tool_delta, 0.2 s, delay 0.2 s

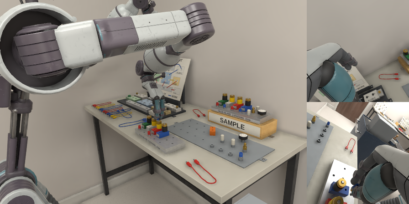R -6 386 1060, -4 100 -8, 31 -7 -95, 2, tips 21 46 153, 34 69 154, 9 68 154. L 50 46 1351, 0 100 0, -79 0 -62, 119, tips 22 14 152, 30 -130 154, 6 -130 154. Camera 1372, -2 29 96, 100 7 0

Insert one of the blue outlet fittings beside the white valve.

R450433546501499501498t501509498i499495498m500496498 L500500500500500500500
